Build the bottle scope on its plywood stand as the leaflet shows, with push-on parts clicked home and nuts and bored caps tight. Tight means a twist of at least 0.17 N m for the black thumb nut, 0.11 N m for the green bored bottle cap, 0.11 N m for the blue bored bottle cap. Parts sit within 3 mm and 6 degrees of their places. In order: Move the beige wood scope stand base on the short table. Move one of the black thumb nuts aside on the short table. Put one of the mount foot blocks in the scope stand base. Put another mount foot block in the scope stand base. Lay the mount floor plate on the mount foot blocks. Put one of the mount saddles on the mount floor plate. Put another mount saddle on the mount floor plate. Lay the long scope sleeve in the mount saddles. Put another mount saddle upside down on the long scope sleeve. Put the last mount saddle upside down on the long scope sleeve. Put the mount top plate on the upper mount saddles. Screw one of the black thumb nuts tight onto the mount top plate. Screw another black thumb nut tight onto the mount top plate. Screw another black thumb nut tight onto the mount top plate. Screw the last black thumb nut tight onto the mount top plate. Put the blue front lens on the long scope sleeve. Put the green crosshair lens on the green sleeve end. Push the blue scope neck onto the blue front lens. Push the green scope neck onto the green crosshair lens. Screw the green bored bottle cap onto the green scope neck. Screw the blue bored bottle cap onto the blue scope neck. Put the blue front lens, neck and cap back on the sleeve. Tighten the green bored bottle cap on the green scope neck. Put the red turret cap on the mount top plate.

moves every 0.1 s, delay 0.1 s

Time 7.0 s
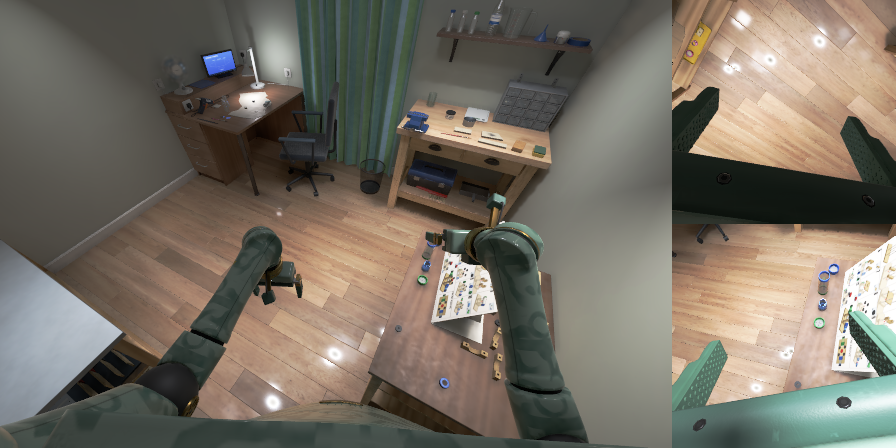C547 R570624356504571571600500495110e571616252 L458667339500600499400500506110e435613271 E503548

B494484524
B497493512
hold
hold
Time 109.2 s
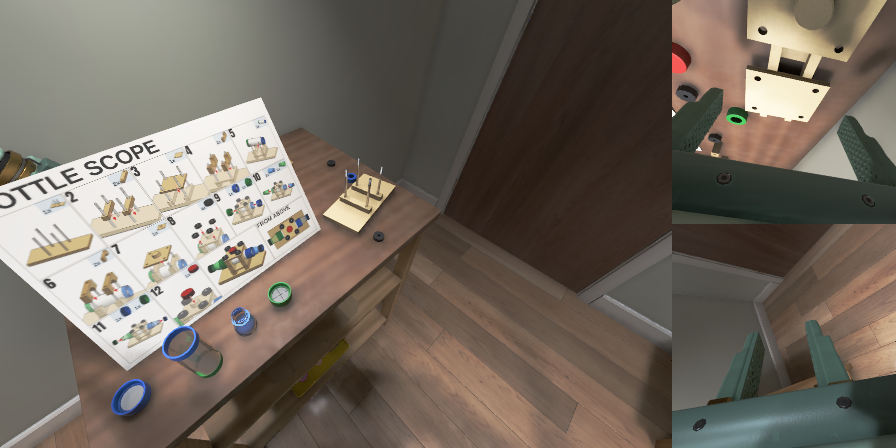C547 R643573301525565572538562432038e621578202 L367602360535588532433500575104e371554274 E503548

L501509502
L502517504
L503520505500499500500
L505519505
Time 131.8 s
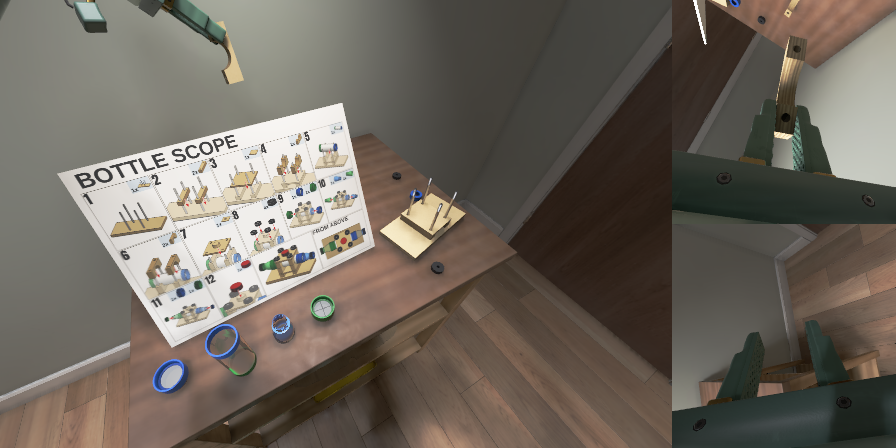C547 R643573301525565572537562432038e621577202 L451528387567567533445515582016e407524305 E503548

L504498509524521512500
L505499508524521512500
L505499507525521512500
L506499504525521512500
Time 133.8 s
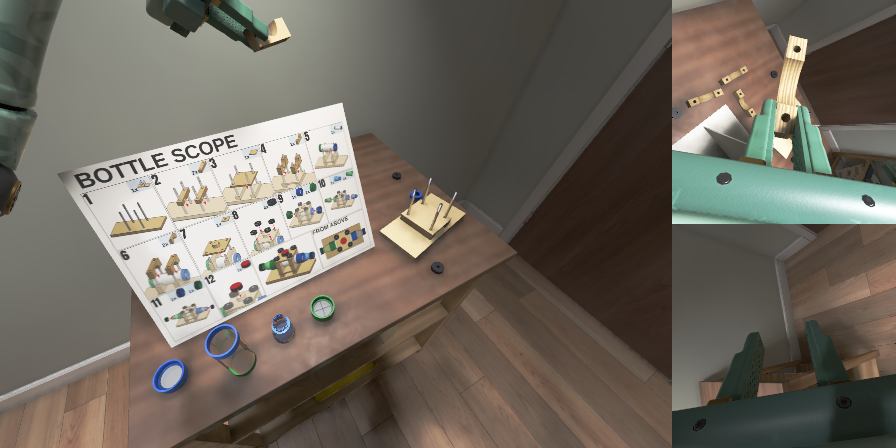C547 R643573301525565572537562432038e621577202 L471527372564562547577453457016e402542305 E503548

L505500493508507505500
L503500496504504503500
hold
hold
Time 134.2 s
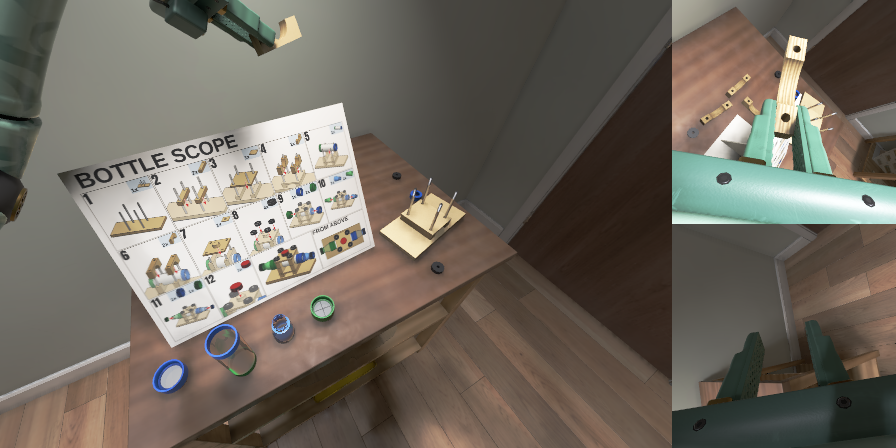C547 R643573301525565572538562432038e621577202 L473527369563561547575465444016e402543304 E503548

hold
B500499501
B500497503
L500499500 B499493507
B498489510
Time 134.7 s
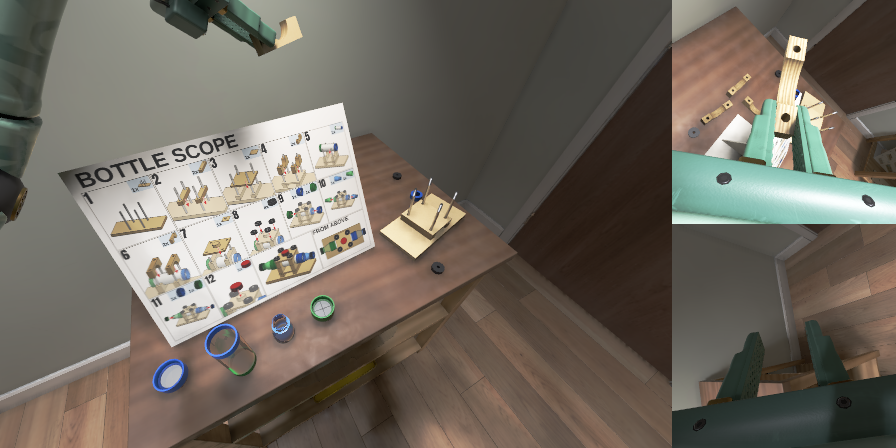C547 R643573301525565572538562432038e622577202 L473527369563561547575465444016e403542304 E503548

B498486514
B497483517
B497479520
B496475524
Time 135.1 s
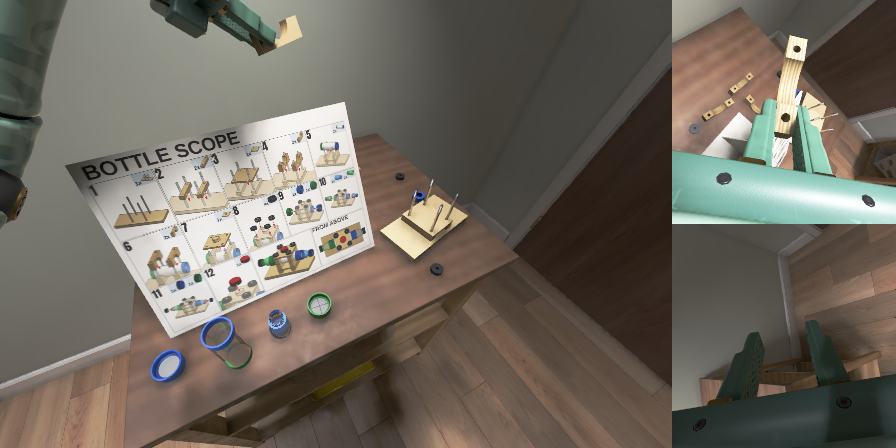C547 R643573301525565572538562431038e623577202 L473527369563561547575465444016e403542303 E503548

B496472528
B496469530
B495465533
B494462536
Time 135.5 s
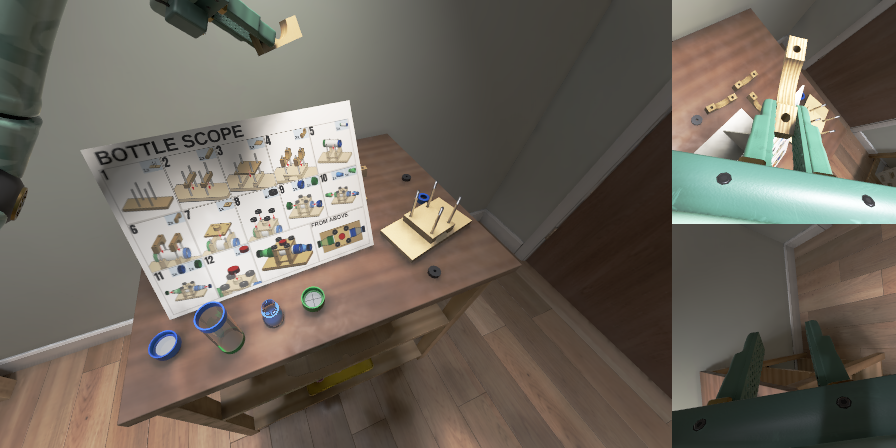C547 R643573301525564572538562432038e622577202 L473527369563561547575465444016e403542305 E503548

B494460539
B495457541
B494455544
B494453546
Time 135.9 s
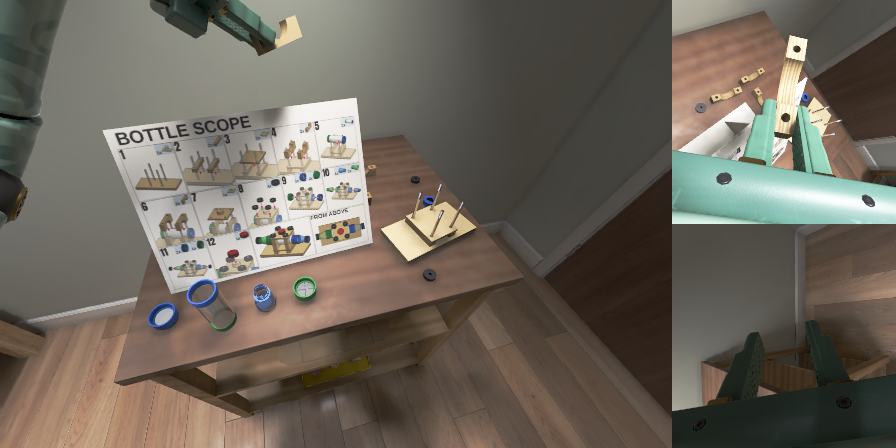C547 R643573301525564572538562432038e622577202 L473527369564561547575465444016e403543305 E503548

B494450548
B493449549
B493447551
B493445553
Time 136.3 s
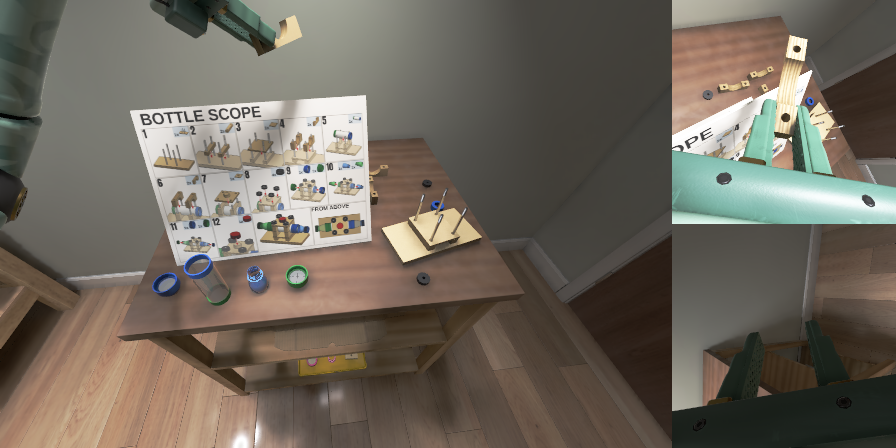C547 R643573301525565572537562431038e621577202 L473527369563561547575465444016e402542304 E503548

B493444554
B493444554
B493443555
B493442556
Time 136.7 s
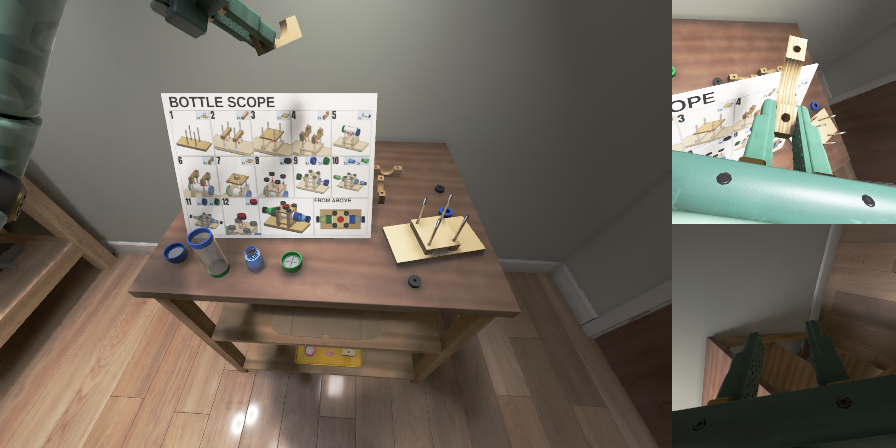C547 R643573301525565572537562431038e624577204 L473527369563561547575465444016e403543302 E503548

B493441556
B493442556
B493441557
B493442556
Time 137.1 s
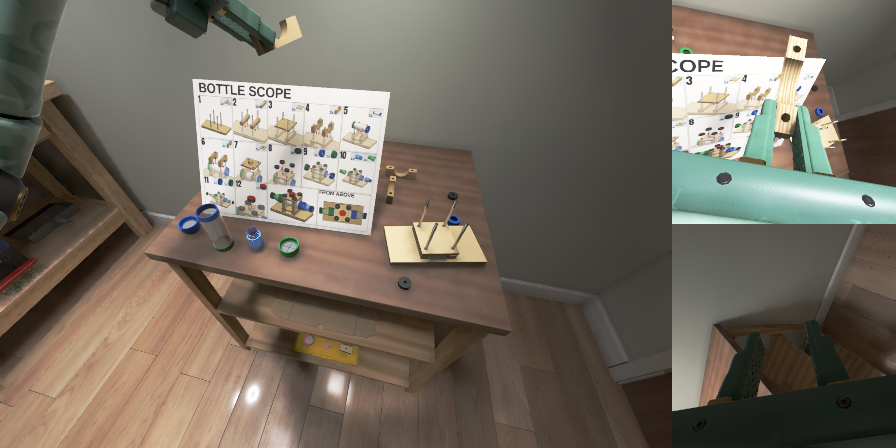C547 R643573301525565572537563432038e621577202 L473527369563561547575465444016e402543305 E503548

B493443555
B494443554
B494444553
B493446552
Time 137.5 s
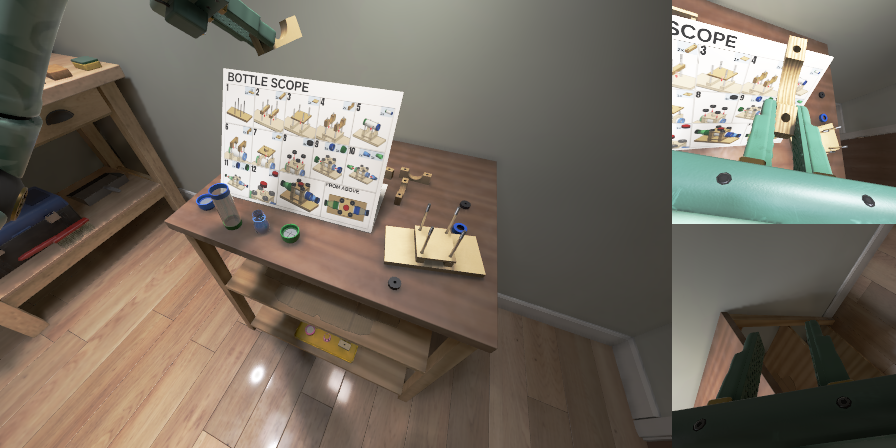C547 R643573301525565572537562432038e624577204 L473527369563561547575465444016e403543302 E503548

B493448551
B494449549
B494451547
B494453545
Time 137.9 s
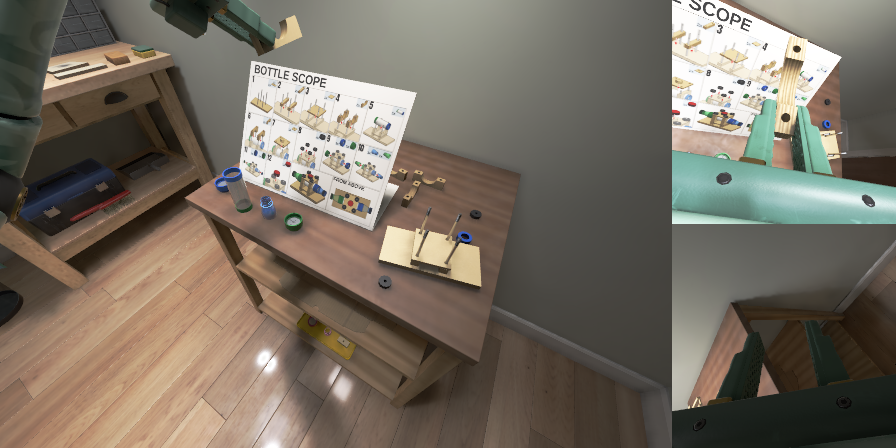C547 R643573301525565572537562432038e624577203 L473527369563561547575465444016e403543302 E503548

B494456543
B494458541
B495460538
B495464535
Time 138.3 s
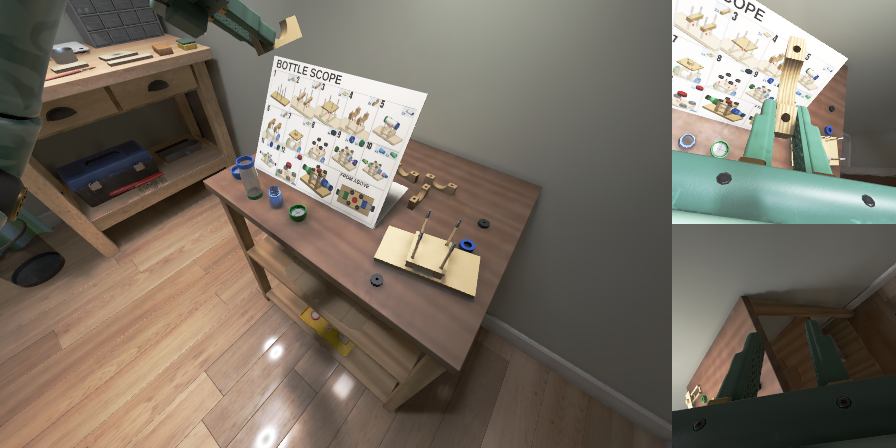C547 R643573301525565572537562432038e621577202 L473527369563561547575465444016e402542305 E503548

B495467532
B495469529
B496473526
B497477523
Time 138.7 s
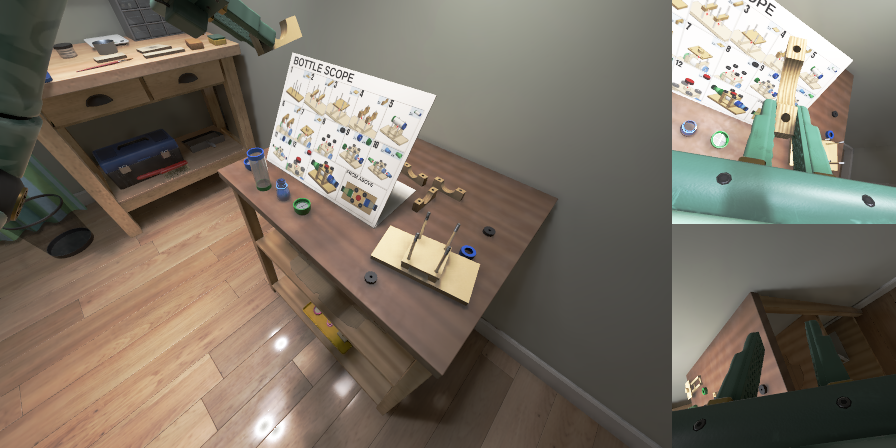C547 R643573301525565572537563432038e622577203 L473527369563561547575465444016e402542304 E503548

B497480520
B497483516
B498486513
B499490510
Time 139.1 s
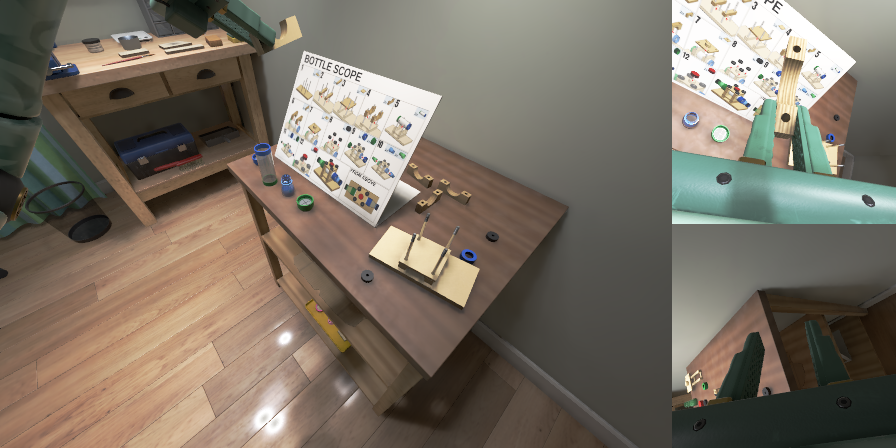C547 R643573301525565572537563432038e622577202 L473527369563561547575465444016e402542304 E503548

B499494506
hold
hold
hold
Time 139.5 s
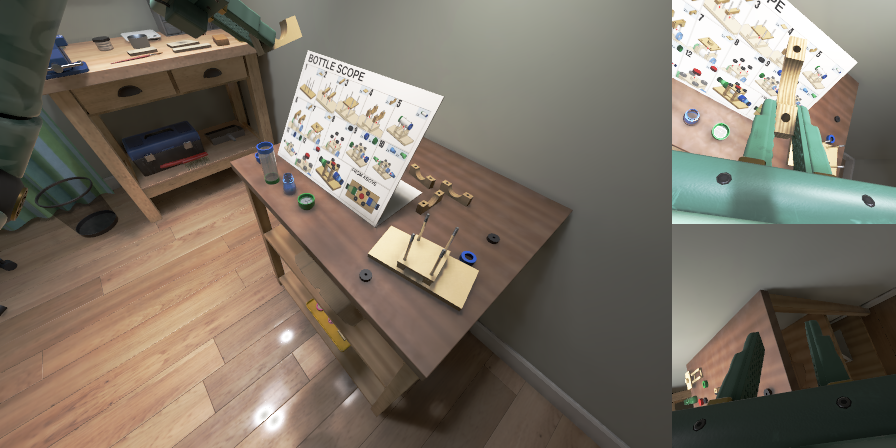C547 R643573301525565572537563432038e621577202 L473527369563561547575465444016e402542305 E503548

hold
B499497503
B498488513
B496476525
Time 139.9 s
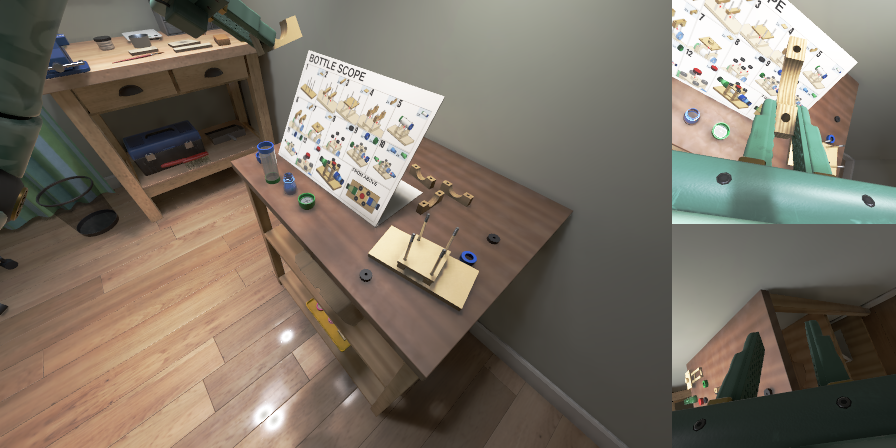C547 R643572301525564572538562432038e622577202 L473527369564561547575465444016e403542305 E503548

B495466535
B495461541
B495460541
B495464537
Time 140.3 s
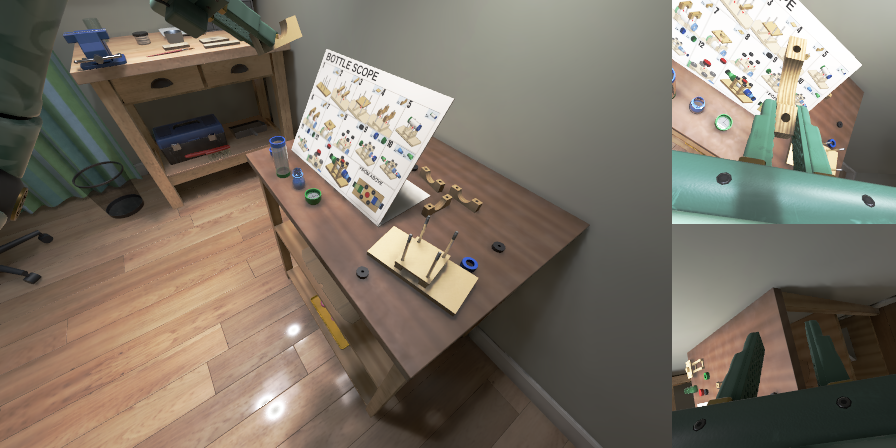C547 R643573301525565572537562432038e621577202 L473527369563561547575465444016e402542305 E503548

B495473528
B497486515
hold
hold
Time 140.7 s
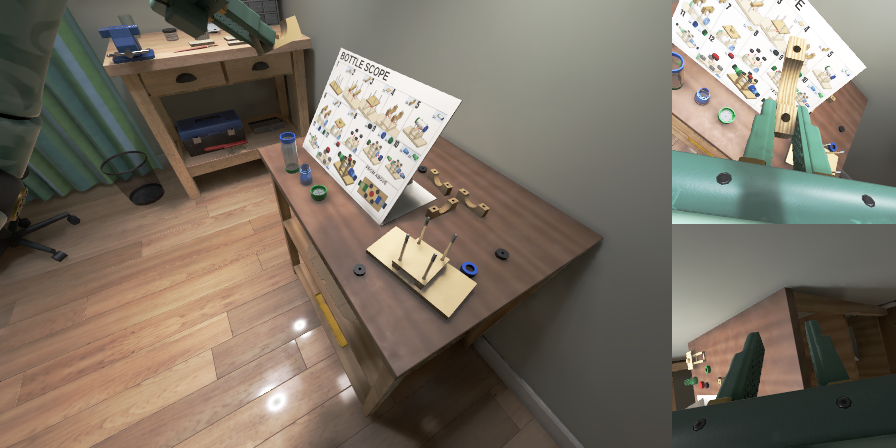C547 R643573301525565572538563432038e621577202 L473527369563561547575465444016e402542305 E503548

hold
hold
hold
hold
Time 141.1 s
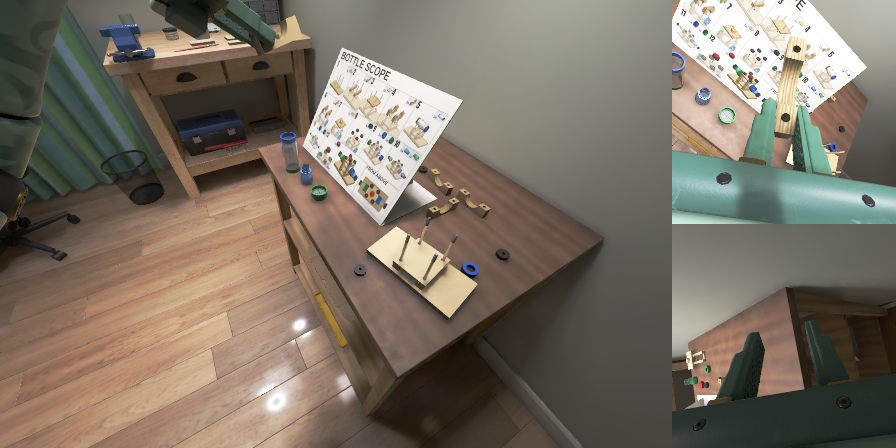C547 R643573301525565572538563432038e621577202 L473527369563561547575465444016e402542305 E503548

L506504495501500501500
L514510488501501502500
L526519480502502503500
L536527473503503504500
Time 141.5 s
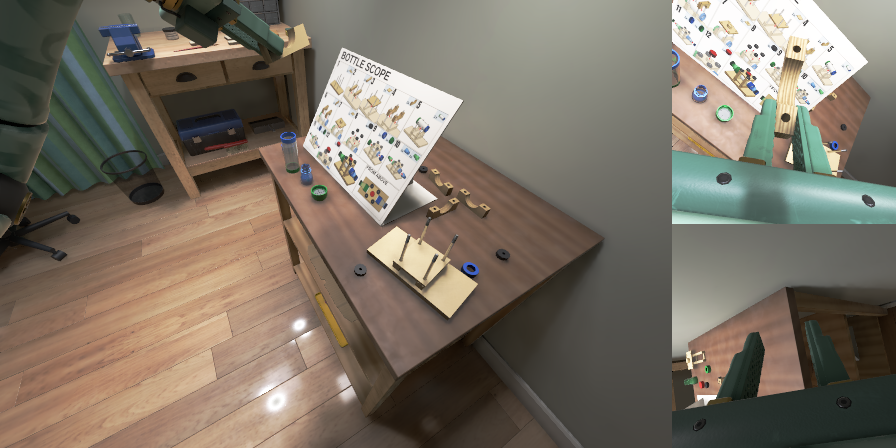C547 R643573301525565572537563432038e621577202 L477530366563562548576467443016e402544305 E503548

L541531468503504505500
L543533466503504506500
L544533466504504506500
L544533466504505506500
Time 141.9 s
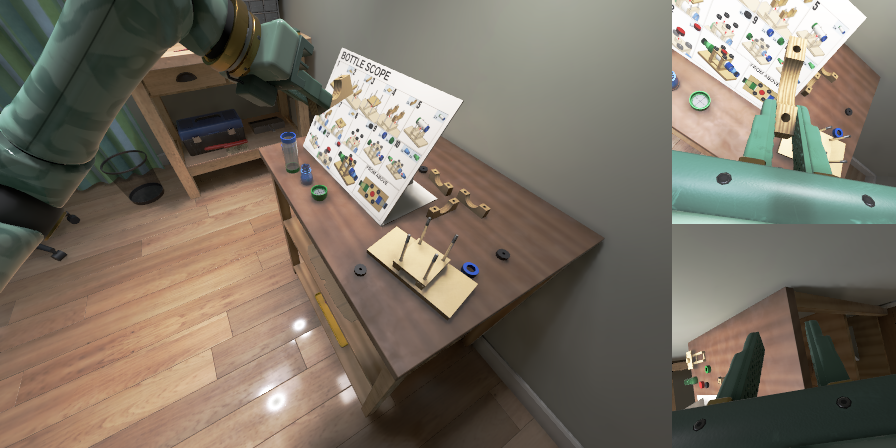C547 R643573301525565572537562432038e621577202 L496544352560564548575477438016e406550306 E503548

L544533466504505507500
L544533465504505507500
L544533465503505507500e536512507
L544533465503505507500e540513505
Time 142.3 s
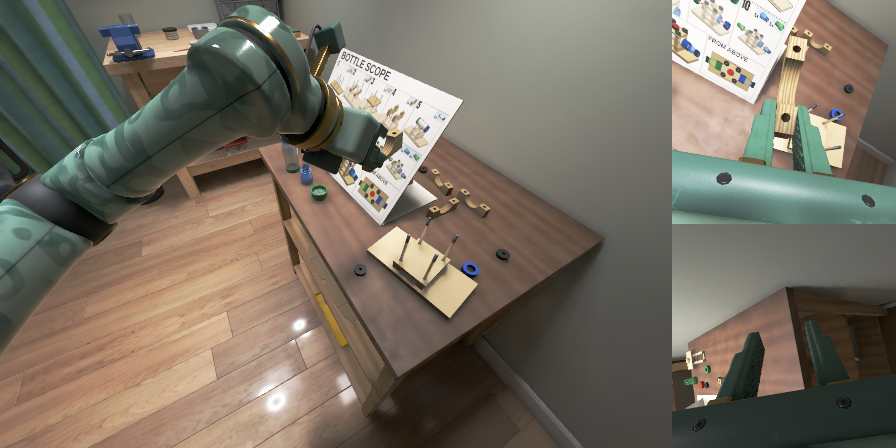C547 R643573301525565572537562431038e621577202 L518561335556568547571490431016e422556310 E503548

L543533466503504506500e542512502
L543533466503504505500
L538530470503504504500
L531526476502503504500
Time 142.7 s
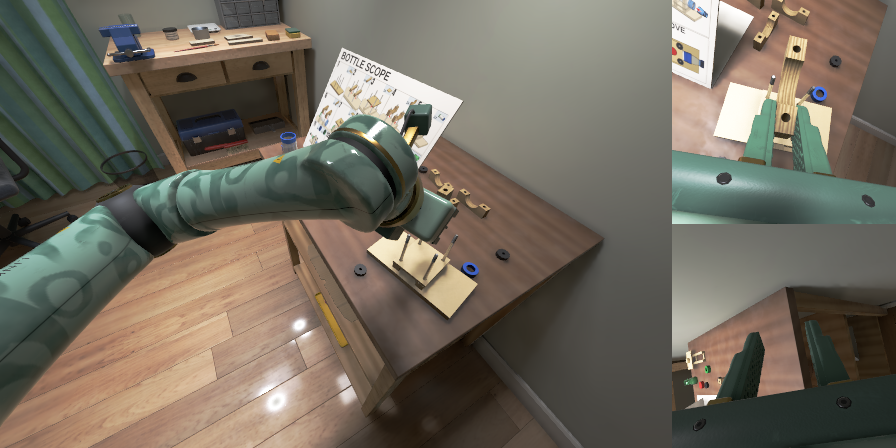C547 R643573301525565572537562431038e621577202 L536575321553570548567499426016e440561310 E503548

L518522485
L506518494
L500510499
L499503500
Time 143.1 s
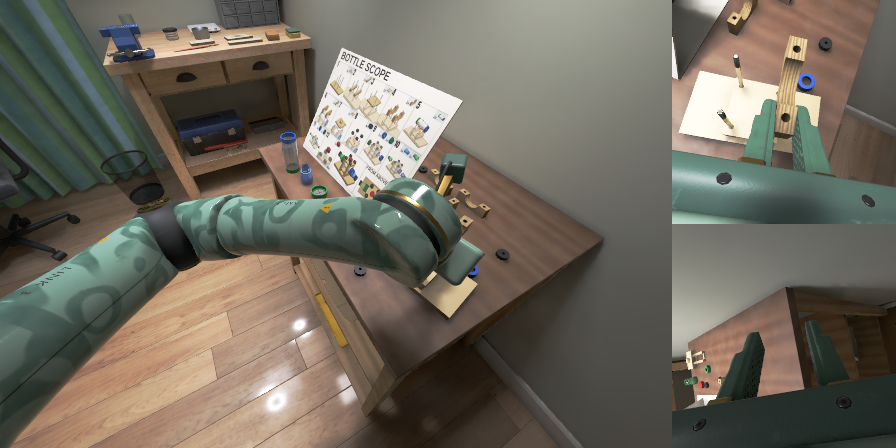C547 R643573301525565572538562432038e621577202 L541583317552571547566501425016e445565308 E503548

hold
hold
L500501501
L501504502500501501500
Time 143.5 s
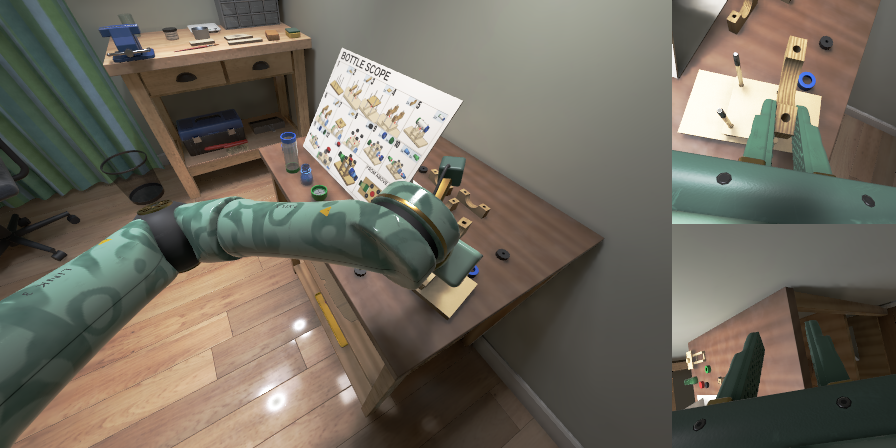C547 R643573301525565572537563432038e621578202 L541583317552571547566501425016e445565308 E503548

L501506502
L500506500
L499505500
L500504500
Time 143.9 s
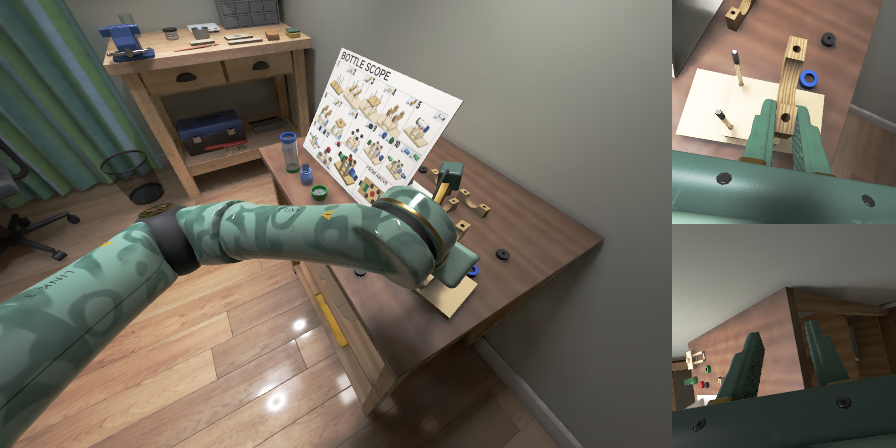C547 R643573301525565572537563432038e621578202 L541586318552571547566501425016e445566308 E503548

L500503499
hold
hold
L499507500
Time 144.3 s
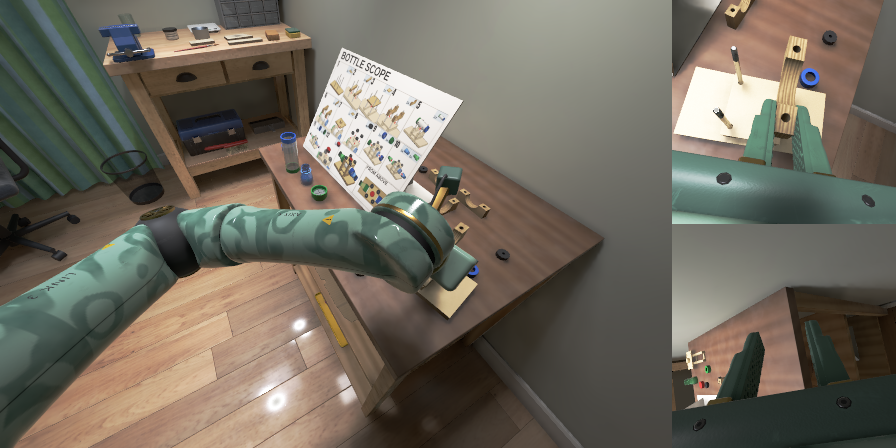C547 R643573301525565572537563432038e621578202 L541587318552571547566501425016e445567308 E503548

L499516500
L500523500
L500527500e496520492
L500526500
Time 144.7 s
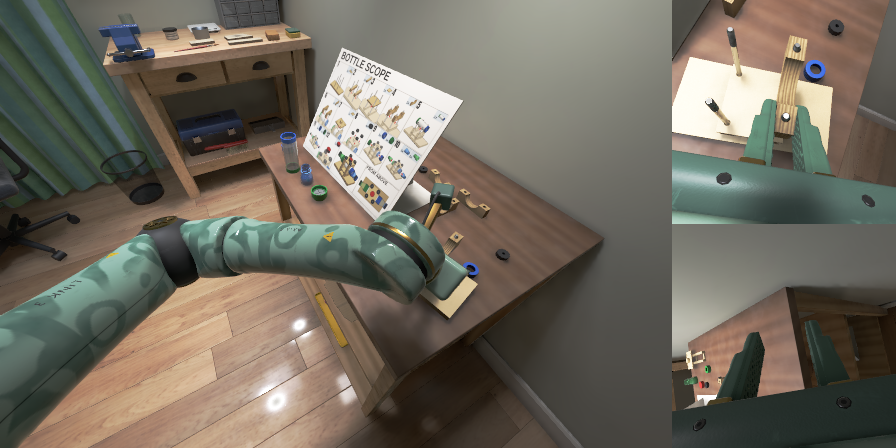C547 R643573301525565572537563432038e621577202 L541597318552572547566501425016e443573305 E503548

L499524499
L499517499
L500510499500500500515
L500504500500500500510
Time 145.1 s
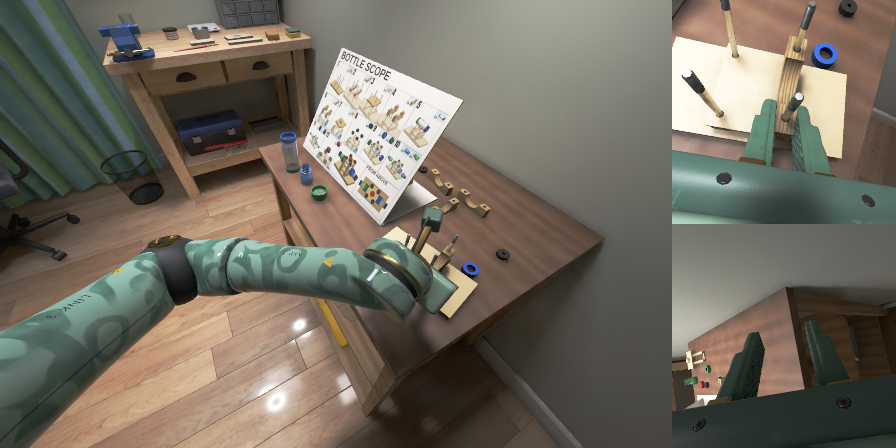C547 R643573301525565572537563432038e621577202 L541604318552571547566502425023e442577303 E503548

hold
hold
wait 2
L495494495
L491486491
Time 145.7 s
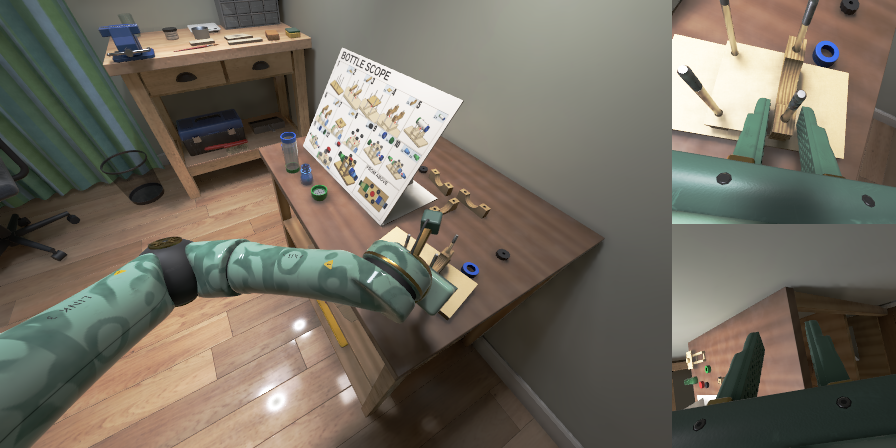C547 R643573301525565572537563432038e621577202 L541605317552571547566501425026e441577303 E503548

L488476489
L488466489
L492457493
L497452497
